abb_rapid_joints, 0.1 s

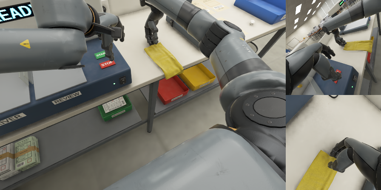R joints 61 51 -43 57 75 -95 15, 639 -373 834, -59 10 -80, 80 1 -60, 25, tips 17 26 123, 25 68 125, 6 67 124, -14 67 121. L joints 105 49 -86 124 59 -53 75, 486 -132 991, 13 -12 -98, -75 64 -17, 64, tips 17 -7 123, 27 -87 125, 6 -87 125, -13 -40 67. Torso joints 530. Head -28 56. Camera 113 -33 1272, 49 -26 -83, -47 -88 0
T_ROB_R: MoveAbsJ [60.9,51.4,-42.7,56.6,75.2,-94.7,15.1], vmax, fine, tool0;
T_ROB_R: g_MoveTo 24.6;
T_ROB_R: Set_thumb [16.6,26.0,123.3];
T_ROB_R: Set_index [25.4,67.6,125.1];
T_ROB_R: Set_middle [5.6,66.6,124.3];
T_ROB_R: Set_ring [-14.4,67.1,121.0];
T_ROB_L: MoveAbsJ [104.7,49.1,-86.4,124.3,58.9,-52.6,75.0], vmax, fine, tool0;
T_ROB_L: g_MoveTo 63.8;
T_ROB_L: Set_thumb [17.2,-6.8,123.4];
T_ROB_L: Set_index [27.2,-87.0,125.0];
T_ROB_L: Set_middle [5.6,-87.0,124.5];
T_ROB_L: Set_ring [-13.1,-40.0,66.7];
Set_torso [529.6];
Set_head [-28.0,55.9];

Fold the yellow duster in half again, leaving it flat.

T_ROB_R: MoveAbsJ [58.7,53.7,-40.9,61.8,74.2,-91.0,16.6], vmax, fine, tool0;
T_ROB_R: g_MoveTo 30.7;
T_ROB_R: Set_thumb [16.6,23.3,123.5];
T_ROB_R: Set_index [25.8,70.8,124.6];
T_ROB_R: Set_middle [5.6,69.7,124.8];
T_ROB_R: Set_ring [-14.6,69.7,120.4];
T_ROB_L: Set_thumb [17.1,-6.2,123.7];
T_ROB_L: Set_index [27.7,-87.1,125.0];
T_ROB_L: Set_middle [5.6,-86.7,124.5];
T_ROB_L: Set_ring [-13.3,-40.9,66.3];
Set_head [-27.9,55.9];
